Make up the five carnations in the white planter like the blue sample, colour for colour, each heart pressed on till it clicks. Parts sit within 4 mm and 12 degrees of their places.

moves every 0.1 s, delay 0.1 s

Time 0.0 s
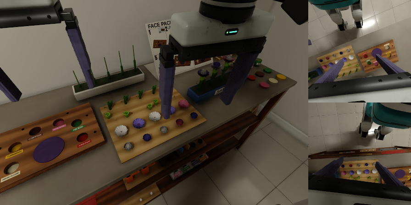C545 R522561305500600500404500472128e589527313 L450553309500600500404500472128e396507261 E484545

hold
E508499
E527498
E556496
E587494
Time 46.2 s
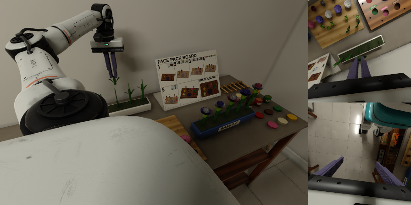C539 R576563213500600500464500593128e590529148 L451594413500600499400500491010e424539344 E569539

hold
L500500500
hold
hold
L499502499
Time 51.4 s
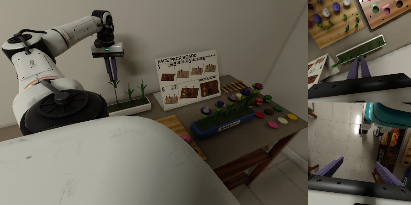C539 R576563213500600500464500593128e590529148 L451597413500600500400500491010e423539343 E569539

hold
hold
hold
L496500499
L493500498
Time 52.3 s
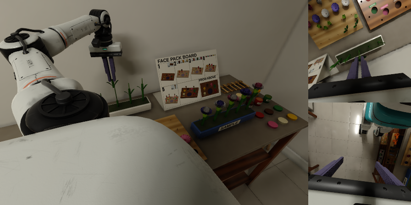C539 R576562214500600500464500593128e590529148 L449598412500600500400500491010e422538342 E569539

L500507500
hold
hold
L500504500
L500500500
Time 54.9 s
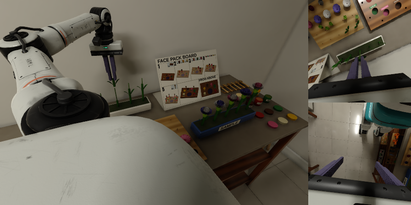C539 R576562214500600500464500593128e590529148 L450596412500600500400500491010e422537342 E569539

hold
L500502499
L500505498
L500507498
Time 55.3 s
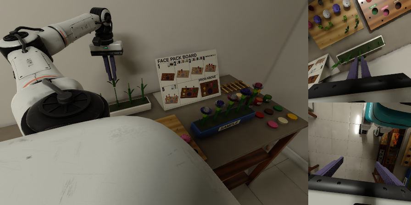C539 R576562214500600500464500593128e590529148 L450597411500600500400500491010e422537342 E569539

L500507500
L500508500e500504501
L500508500e500505501
hold
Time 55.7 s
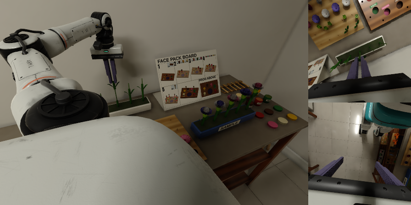C539 R576563214500600500464500593128e590529148 L450600411500600500400500491010e422538342 E569539

L500501500
hold
hold
L500509501
L500518503
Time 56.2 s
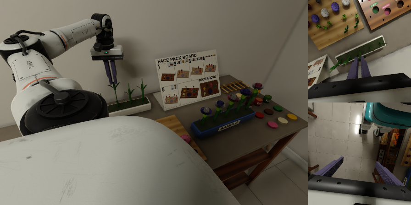C539 R576563214500600500464500593128e590529148 L450601411500600500400500491010e421539342 E569539

L501523503
L501526501
L501526500
L501525499
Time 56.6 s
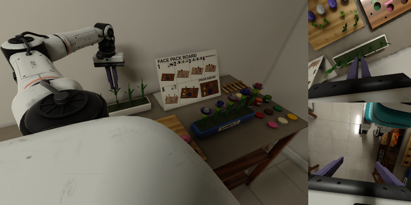C539 R576563214500600500464500593128e590529148 L450612412500600500400500491010e422540342 E569539

L501519499
L500513499500500500514
L500507499500500500510
hold
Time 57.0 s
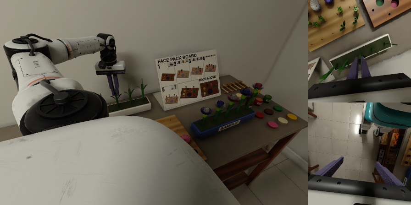C539 R576563214500600500464500593128e590529148 L450619412500600500400500491010e422540343 E569539

hold
hold
L500499500
hold
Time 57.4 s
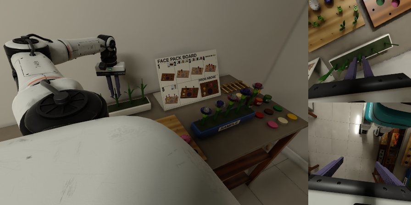C539 R576563213500600500464500593128e590529148 L450620411500600500400500491020e422540342 E569539

hold
hold
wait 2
L500487501e498502498
L501473500e498500497
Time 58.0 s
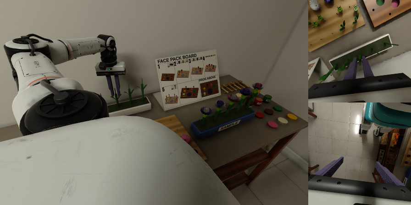C539 R576563214500600500464500593128e590529148 L450619411500600500400500491020e422540342 E569539

L503466493500496499500e495496496
L505467485499492500500e492494492
L509480479499487500500e490496490
L512495475500484500500e488500488
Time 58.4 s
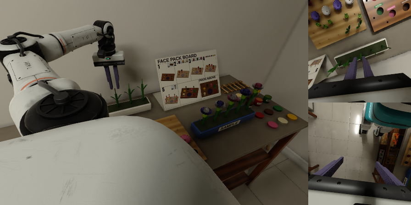C539 R576563214500600500464500593128e590529148 L452605407500600500401500483020e420539340 E569539

L514506473500483500500e489502489
L515512472499482500500
L516519472499482499500
L515523471499483499500
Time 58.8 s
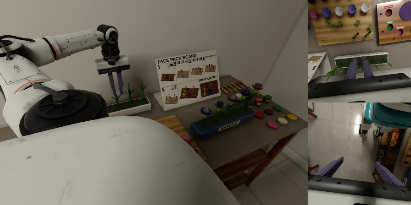C539 R576563214500600500464500593128e590529148 L459610394500600500411500454020e414540334 E569539

L515524471499483500500
L514524472500482500500e495504494
L515525472500482499500e495506494
L515525473500483499500e499503498
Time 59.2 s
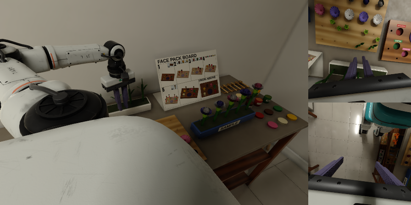C539 R576563214500600500464500593128e590529148 L465620382499600500425500434020e412540331 E569539

L512527479499486500500e500502501
L508528485499490500500e502503504
L504524492500495499500e502503504
L502517498
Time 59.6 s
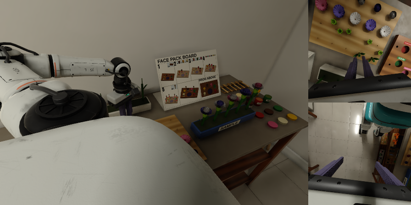C539 R576563214500600500464500593128e590529148 L469633374500600500439500421020e412541332 E569539

L500508500
L500502500
hold
L500500500
L500501500
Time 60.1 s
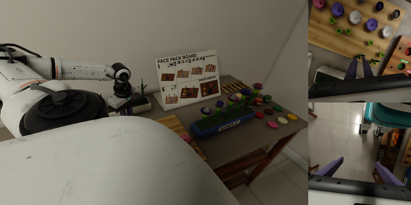C539 R576563214500600500464500593128e590529148 L469635374500600500438500421020e412542332 E569539

L500507500
L500513500
L500514501
L500512501
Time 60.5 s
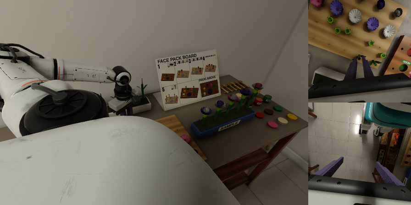C539 R576563214500600500464500593128e590529148 L469639374500600500438500421020e413542333 E569539

L500509500
L500507500
L500505500
hold
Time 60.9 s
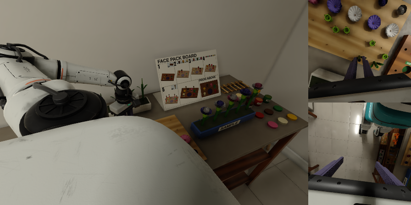C539 R576563214500600500464500593128e590529148 L470643374500600500438500421020e415542335 E569539

hold
L500499500500500500490
L500499500500500500480
hold
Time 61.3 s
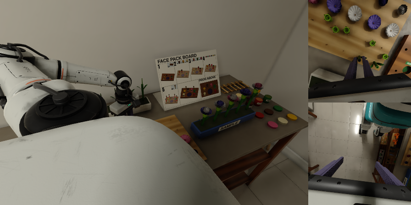C539 R576563214500600500464500593128e590529148 L470643374500600500438500421020e415542335 E569539

hold
hold
hold
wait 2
L500492500e497501497
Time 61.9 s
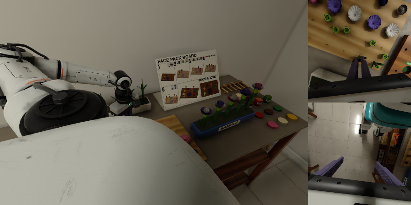C539 R576563214500600500464500593128e590529148 L470642374500600500438500421011e415542335 E569539

L499482501e495501494
L495475505500503500500e493499492
L490471510500506500500e493497492
L481469517500510500500e493496491
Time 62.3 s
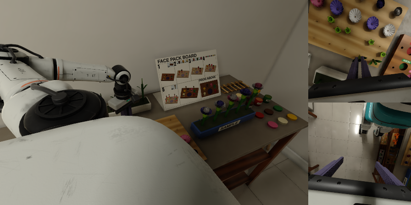C539 R576563214500600500464500593128e590529148 L468634376500600500436500423011e412542331 E569539

Re500500499 L474467522500513500500e494495491
L471466524500513500500e496496493
L471465524500514501500e499496498
L472466524500514501500e501495501
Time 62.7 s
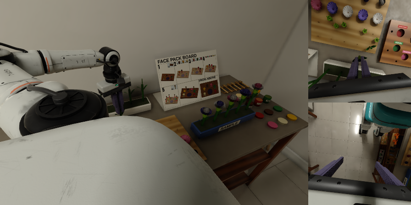C539 R576563213500600500464500593128e590529148 L457619385501600500423501437011e409540328 E569539

L472467524500514501500e501494501
L472468524500514501500e504494505
L472468524500514501500e505493506
L470469526500515501500e507494508
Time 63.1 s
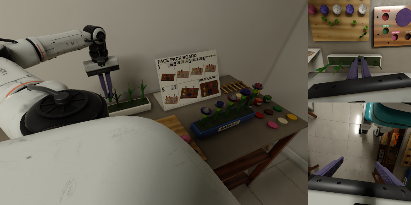C539 R576563213500600500464500593128e590529148 L444603396501600499411500455011e411537329 E569539

L470474526501514501500e509493511
L478491520501511501500e507497508
L486507512500507501500e505501506
L494514505e501505501
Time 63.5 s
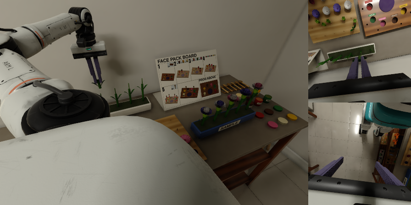C539 R576563214500600500464500593128e590529148 L433596405500600500404500473011e414536334 E569539

L499514501501501500500
L500508500
L500502500500500500500
hold
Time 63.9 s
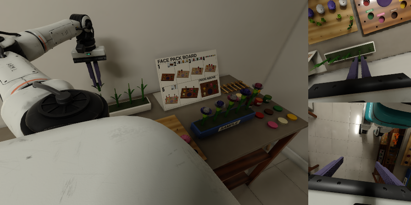C539 R576563214500600500464500593128e590529148 L432601406500600500403500474011e414537333 E569539

hold
L501506499
L501512498
L500511498
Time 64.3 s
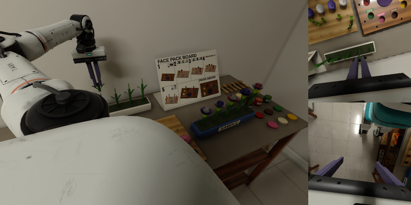C539 R576563214500600500464500593128e590529148 L432602406500600500403500474011e413538333 E569539

L500508499
L500507500
L500508500
hold
